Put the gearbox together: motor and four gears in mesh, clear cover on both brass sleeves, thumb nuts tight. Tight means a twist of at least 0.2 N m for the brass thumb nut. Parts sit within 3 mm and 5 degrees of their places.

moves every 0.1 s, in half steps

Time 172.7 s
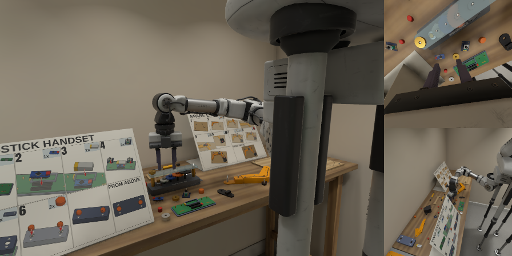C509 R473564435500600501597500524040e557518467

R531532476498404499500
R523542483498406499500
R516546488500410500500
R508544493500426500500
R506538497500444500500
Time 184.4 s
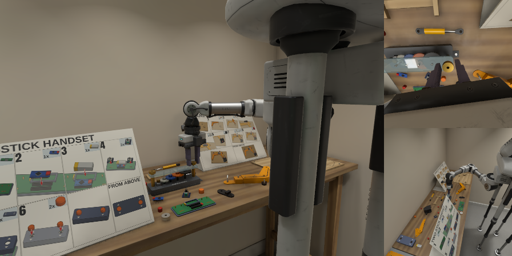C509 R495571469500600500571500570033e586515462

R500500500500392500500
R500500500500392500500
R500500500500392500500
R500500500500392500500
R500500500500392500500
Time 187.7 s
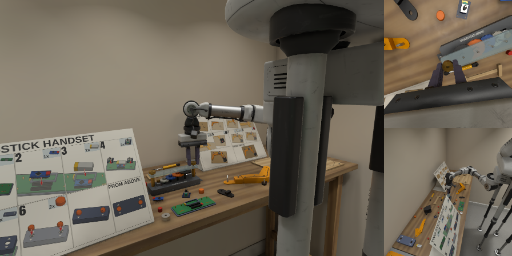C509 R495572469500600499402500479024e585523462

R500500500500610500500
R500500500500608500500
R499500502500608500500e503494499
R499500502500608500500
R499500502500608500500
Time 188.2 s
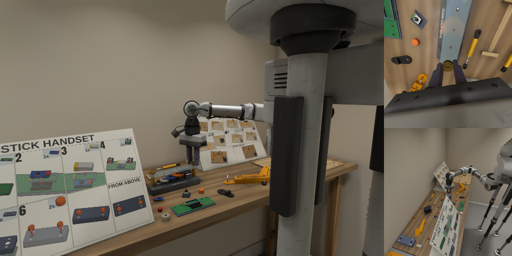C509 R495572469500600500430500571024e585521462

R499500502501608498500
R497500501501608498500e497492501
R497500501500610500500
R496500503502610501500
R496500503502608501500
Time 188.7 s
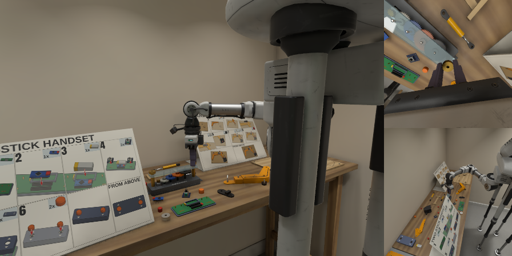C509 R496572469501600500523500597024e585518462

R498500504502608501500
R498500504502608501500e498492499
R498500504502608501500
R498500504502608501500
R498500504502608501500
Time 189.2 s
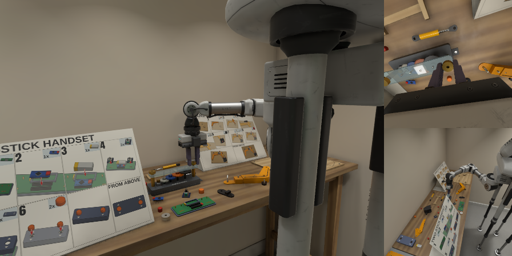C509 R495572469500600500594500533024e585515461

R498500504500608500500
R498500504500608500500e498488499
R498500504502610501500
R500500504503610499500
R500500504500608500500
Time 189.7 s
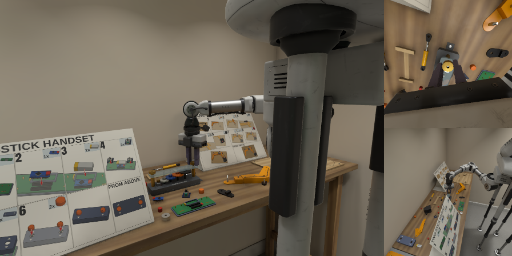C509 R495572469500600500578500438024e585510461

R500500504500608500500e499484497
R500500504501608498500
R500500504501584498500
R501500503500542500500
hold
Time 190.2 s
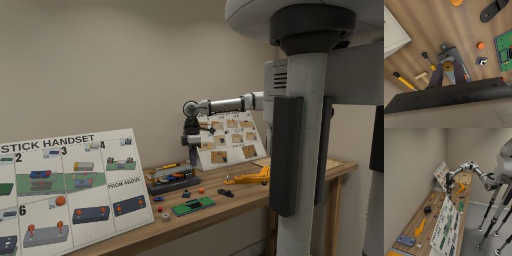C509 R495572469500600500521500402024e585506460

hold
R501500503500500500510
R501500503500500500509
hold
hold
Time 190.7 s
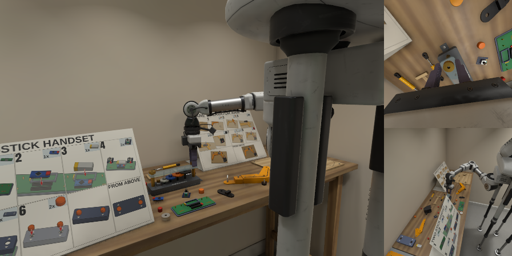C509 R495572470500600500520500402033e585506460

R498500499500490500500
R498500499500454500500
R500500500500416500500e500520504
R500500500502396501500
R500500500502392501500
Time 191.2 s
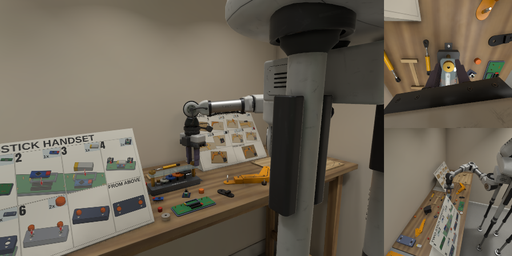C509 R495572469500600500574500433033e585510461

R500500500501392498500
R500500500501392498500
R500500500500390500500
R500500500500392500500e501522503
R500500500500392500500
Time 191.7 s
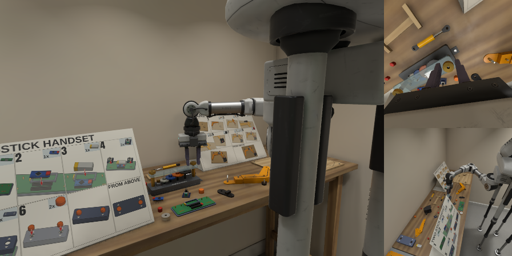C509 R495572469500600500596500527033e585514461

R500500500500392500500
R500500500500392500500
R502500501500392500500
R500500500500392500500
R500500500500392500500
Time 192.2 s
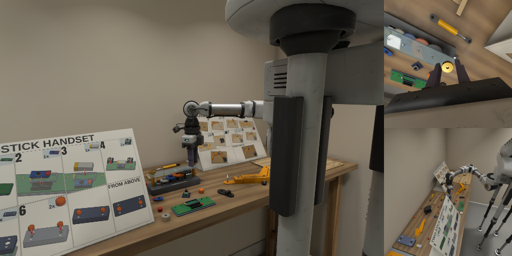C509 R495572469500600500529500596033e585517462

R500500500500392500500
R500500500500392500500
R500500500500392500500
R500500500500392500500e499518502
R500500500500392500500
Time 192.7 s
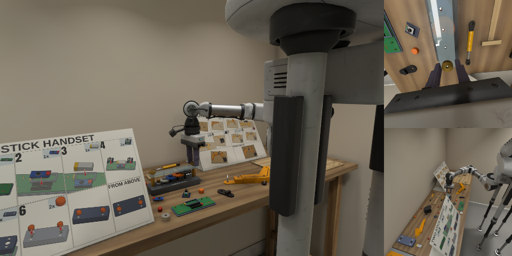C509 R495572469500600500435500576033e585520462

R500500500500390500500
R500500500500390500500
R500500500500392500500
R500502500500392500500
R500500500500392500500
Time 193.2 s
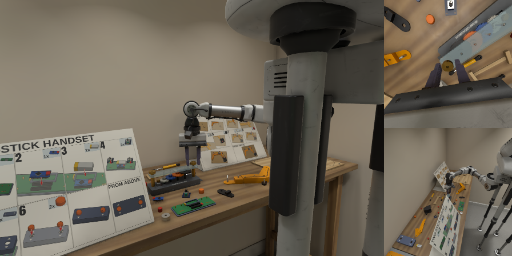C509 R495572469500600500401500484033e585522462

R500500500500392500500
R500500500500392500500
R500500500500392500500e495512502
R500500500500400500500
R500500500500436500500
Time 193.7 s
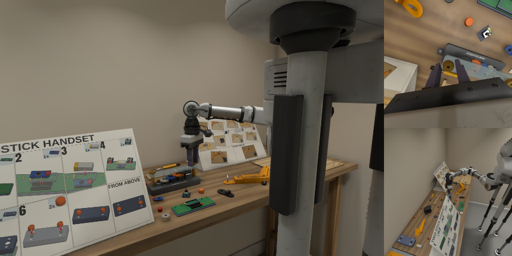C509 R495572469500600500449500414033e585525462

hold
hold
hold
R500500500500500500467
hold
hold
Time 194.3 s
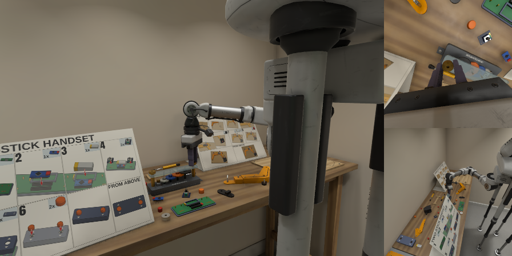C509 R495572469500600499459499409026e585525463

hold
hold
hold
R501500503500524500500
R501500503501568498500
R501500503501598498500
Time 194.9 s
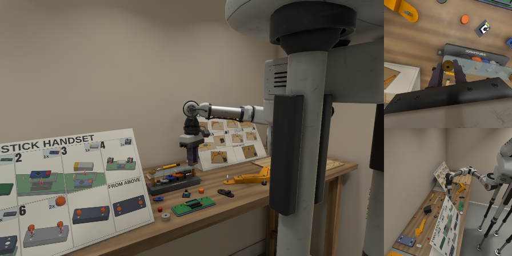C509 R495572469500600499432500426025e585524463

R501500503500608500500
R502500501502610501500e505498498
R500500500500610500500
R500500500500610500500
R499500502500608500500
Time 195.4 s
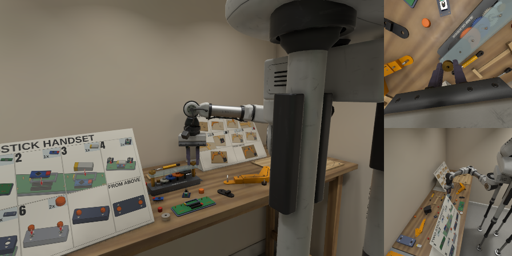C509 R495572469500600500402500518025e585522462

R499500502500608500500
R499500502500610500500
R499500502500610500500e503496499
R499500502500608500500
R499500502500608500500
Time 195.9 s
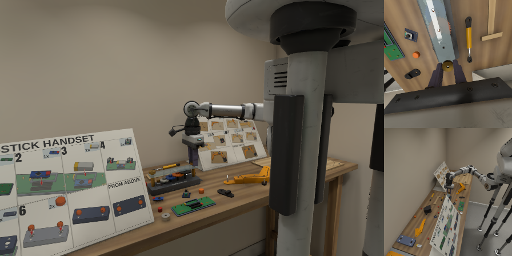C509 R496572469500600500463500593025e586520462

R497500501500608500500
R497500501500608500500
R496500503500608500500e496490500
R498500504500608500500
R498500504500610500500
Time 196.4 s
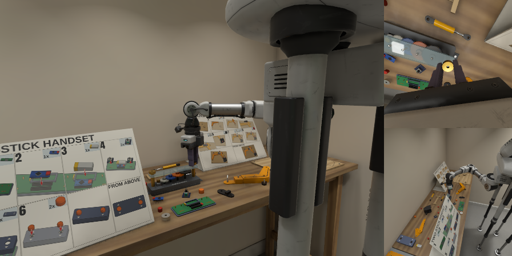C509 R496572469500600500559500581025e585517462

R498500504500610500500e503490499
R498500504502608501500
R498500504502608501500
R498500504500608500500
R498500504500610500500e501488498
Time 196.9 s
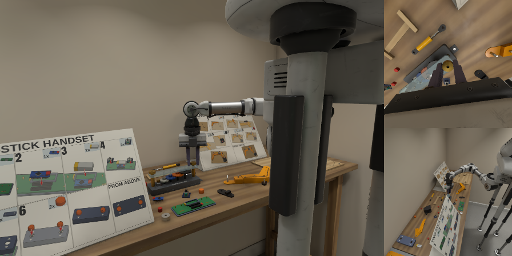C509 R495572469500600499600500494025e586513461

R498500504500610500500
R500500504501608498500
R500500504501608498500
R500500504501608498500e498488499
R500500504501608498500
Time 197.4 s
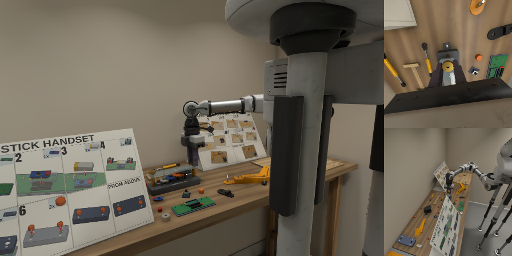C509 R495572469500600500548500412025e585510461

R500500504500586500500
R501500503500542500500
hold
hold
R501500503501500498510
R501500503501500498509
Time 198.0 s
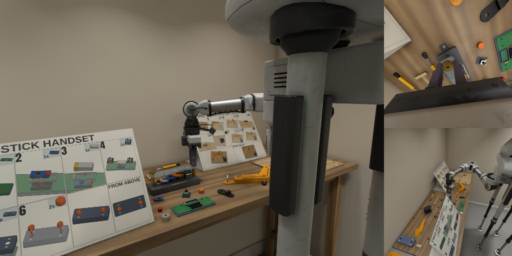C509 R495572469500600499521499402025e585508461

hold
hold
hold
hold
R500500500500492500500
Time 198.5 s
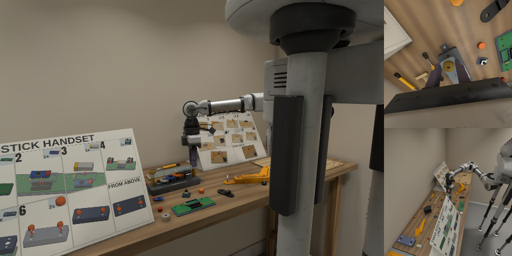C509 R495572469501600500520500402034e585507461

R500500500500454500500
R500500500500414500500
R500500500500396500500
R500500500500392500500
R500500500500392500500
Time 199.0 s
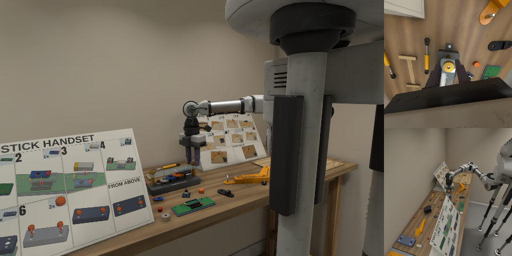C509 R495572469500600500580500441034e585510461

R500500500500392500500e501522503
R500500500499392502500
R500500500500392500500
R500500500500392500500
R498500499500390500500
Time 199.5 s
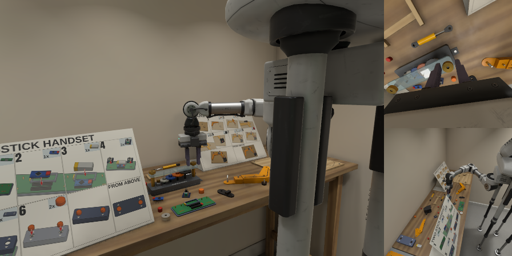C509 R495572469500600500593500536034e585515462

R500500500500392500500
R500500500500392500500
R500500500500392500500
R500502500500392500500
R500502500500392500500
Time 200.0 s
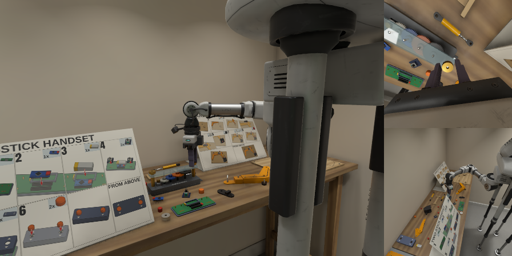C509 R495572469500600500519500598034e585518462

R500500500500392500500e499516502
R500500500500392500500
R500500500500390500500
R500500500500390500500
R500500500500392500500
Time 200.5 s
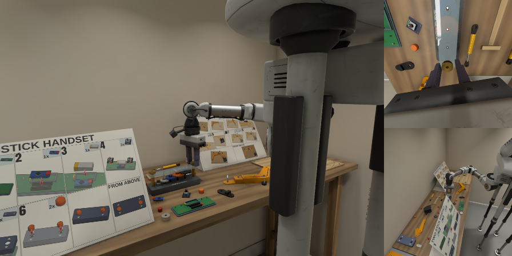C509 R495572469500600500427500568034e585521462

R500500500500392500500
R500500500500392500500
R500500500500392500500
R500500500500392500500e495514502
R500500500500392500500
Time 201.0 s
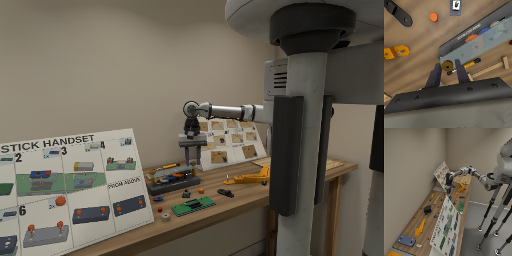C509 R495572469500600500403500474034e585523462

R500500500500392500500
R502500501501392498500
R500500500501398498500
R500500500500436500500
hold
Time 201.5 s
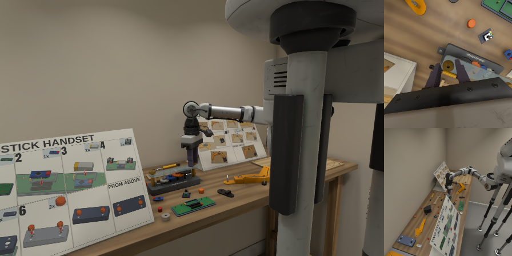C509 R495572469500600500458500409034e585524462

R500500500500496500500
hold
hold
R500500500500502500466
hold
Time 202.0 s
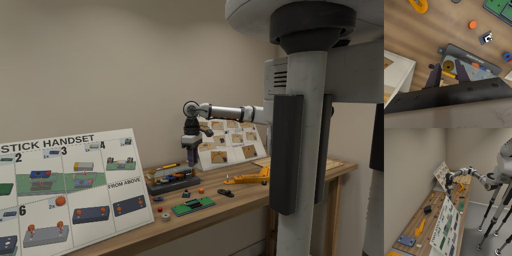C509 R495572469500600500459500409034e585524462

hold
hold
hold
hold
R501500503500508500500
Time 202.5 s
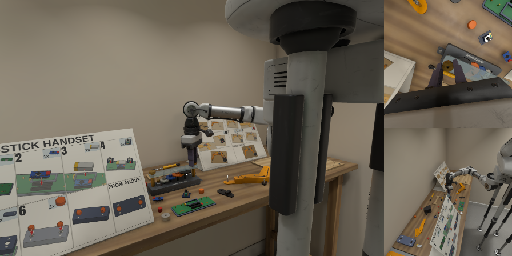C509 R495572469500600500458500409025e585524462

R501500503500544500500
R501500503500584500500e500502500
R502500501500606500500
R502500501500610500500
R500500500500610500500
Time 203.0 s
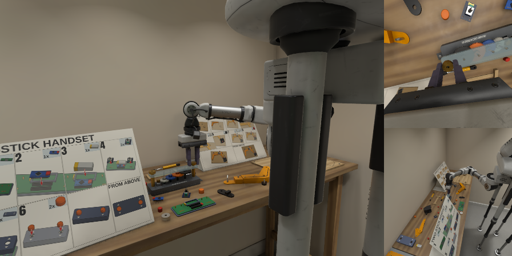C509 R495572469500600500405500468025e585524462

R500500500500610500500
R499500502500610500500
R499500502500608500500e500498500
R499500502500608500500
R499500502500608500500
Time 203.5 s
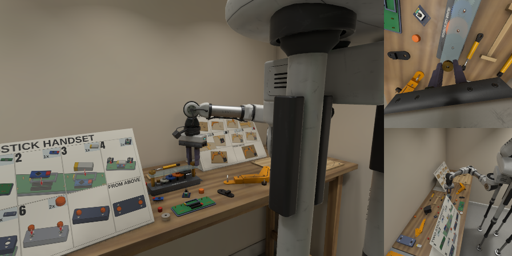C509 R495572469500600500423500563025e585522462

R499500502500610500500
R499500502500610500500
R497500501500608500500
R497500501500608500500e500494500
R496500503500608500500
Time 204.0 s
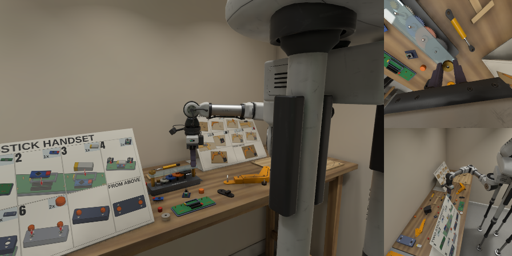C509 R496572469500600500512500599025e585519462

R498500504500608500500
R498500504500610500500
R498500504502610501500
R498500504502608501500e498492499
R498500504502608501500
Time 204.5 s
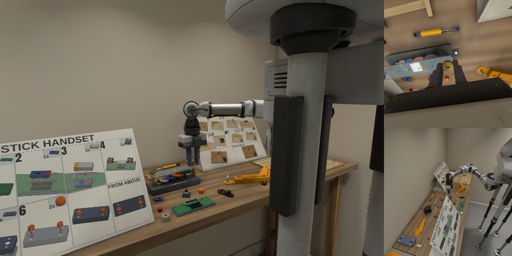C509 R495572469500600500586500551025e586516462

R498500504502610501500
R498500504500610500500
R498500504500608500500
R500500504501608498500e498488499
R500500504501608498500
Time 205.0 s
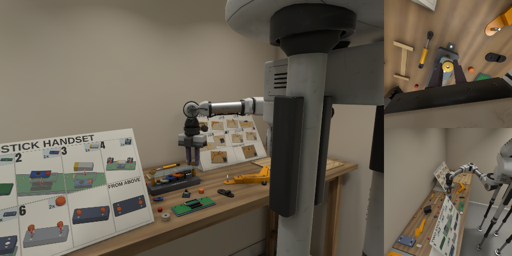C509 R495572469500600500584500446025e586512461

R500500504501610498500
R500500504500610500500
R500500504500602500500e499484497
R501500503501564498500
hold
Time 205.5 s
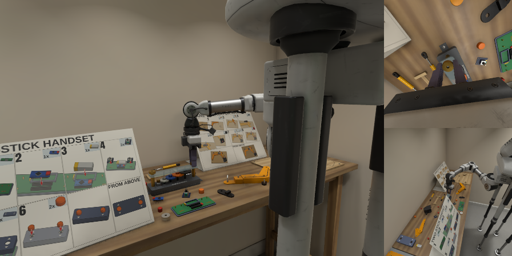C509 R495572469500600500521500402025e585508461

hold
hold
R501500503500500500510
R501500503500500500508
hold
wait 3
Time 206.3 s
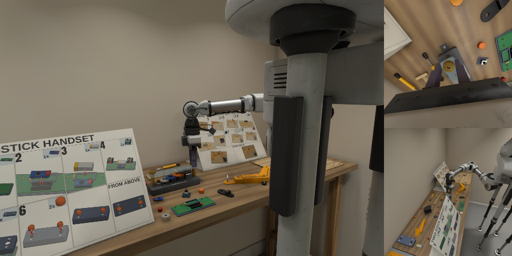C509 R495572470500600500520500402033e585508461

R500500500500474500500
R500500500500432500500
R500500500500402500500
R500500500502392501500
R500500500502392501500e501520503
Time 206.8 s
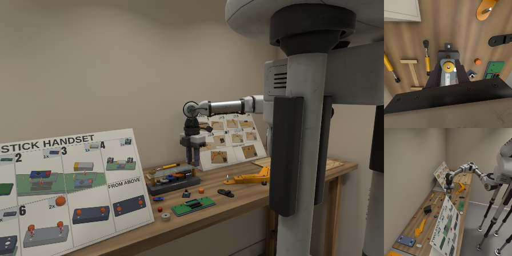C509 R495572469500600500574500433033e585511461

R500500500500392500500
R498500499500392500500
R500500500500392500500
R500500500500392500500
R500500500500392500500
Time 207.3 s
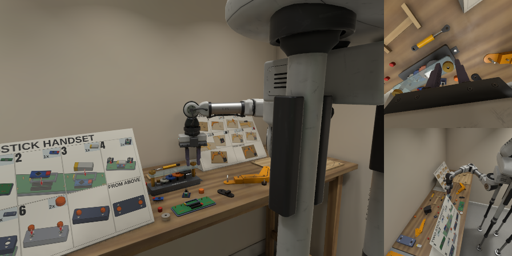C509 R495572469500600500596500527033e586515462

R500500500500390500500
R500500500500390500500e496518503
R500500500500392500500
R500500500500392500500
R500500500500392500500
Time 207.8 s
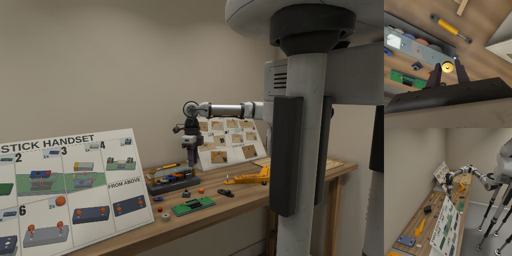C509 R495572469500600500528500596033e585518462

R500500500500392500500
R500500500500392500500
R500500500500392500500
R500500500500392500500
R500500500500390500500
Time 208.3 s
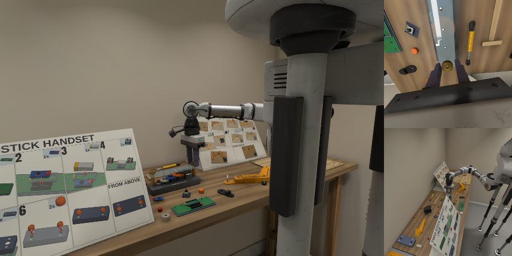C509 R495572469500600500434500575033e585520462

R500500500500390500500
R500500500500392500500
R500500500500392500500e502516501
R500500500500392500500
R500502500500392500500
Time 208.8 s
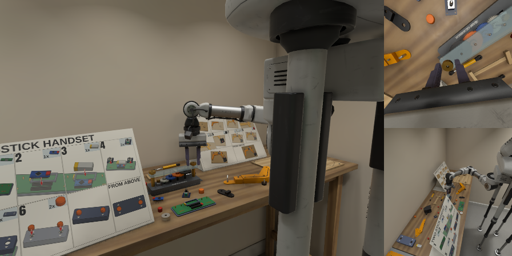C509 R495572469500600500400500494033e585523462

R500502500500392500500
R500500500500392500500
R500500500500392500500e498510504
R500500500500414500500
R500500500501458498500
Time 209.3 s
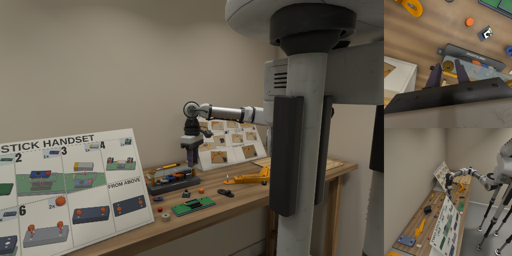C509 R495572469500600500455500411033e585525462

hold
R500500500500500500500
hold
hold
R500500500500500500467
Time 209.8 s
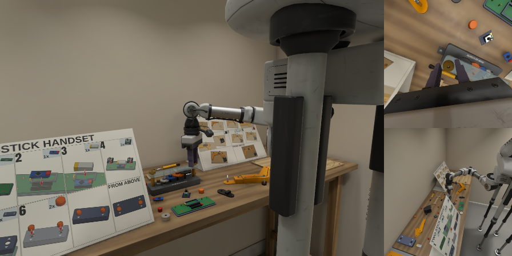C509 R495572469500600500459500409033e585525463

hold
hold
hold
hold
hold
R502500501500524500500
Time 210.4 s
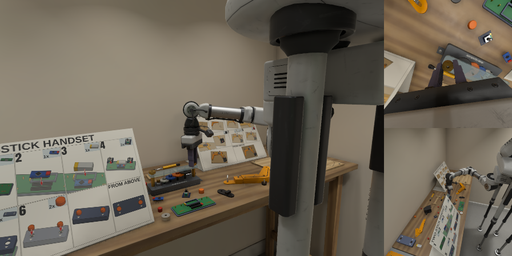C509 R495572469500600500458500409025e585525462

R502500501500568500500
R502500501500600500500
R502500501500612500500
R502500501500612500500e503498499
R500500500500610500500
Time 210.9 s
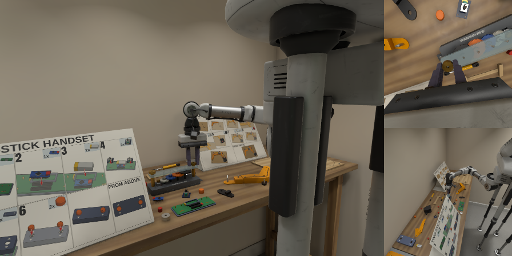C509 R495572469500600500402500479025e585523462

R500500500500610500500
R500500500500610500500
R500500500500612500500
R499500502500612500500e500496500
R499500502500610500500
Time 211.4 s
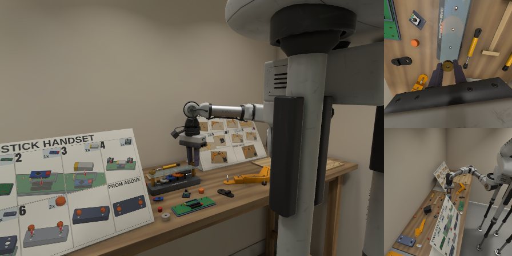C509 R495572469500600500425500566025e585521462

R499500502500610500500
R497500501500612500500
R497500501500612500500e500494500
R496500503500610500500
R496500503500610500500
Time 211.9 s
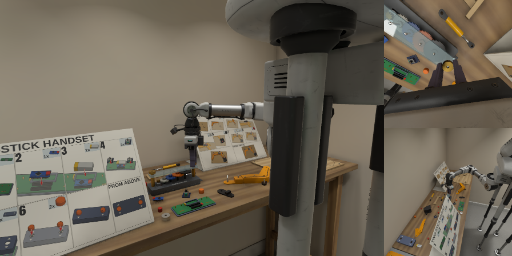C509 R496572469501600500527500596025e585519462

R498500504502610501500
R498500504502612501500
R498500504502612501500e498490499
R498500504502612501500
R499500502500612500500
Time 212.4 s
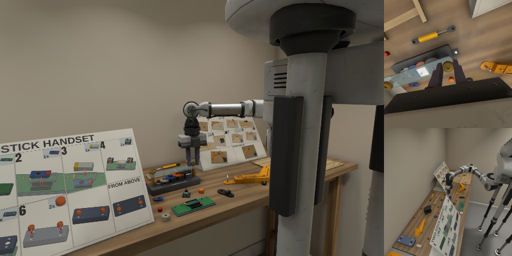C509 R495572469500600500596500526025e585516462

R500500500500612500500
R500500500500612500500e498490499
R498500499500612500500
R498500499500612500500
R497500501500612500500
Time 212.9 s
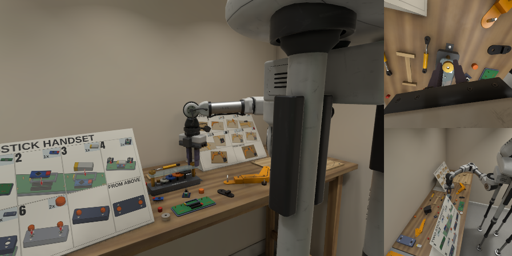C509 R495572469500600500572500431025e585512461

R497498501500598500500
R499498502500576500500e503496499
R499500502502552501500
R499500502502530501500
R499500502500516500500
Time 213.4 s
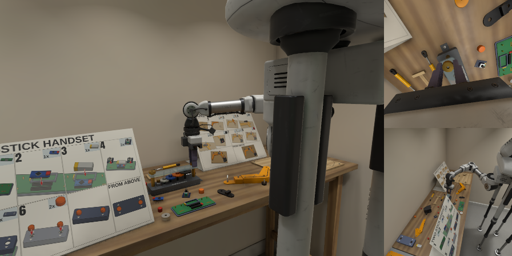C509 R495572469500600500528500404025e585510461

R499500502499510502500
R499500502500506500500
R499500502500506500500
R499500502500506500500
hold
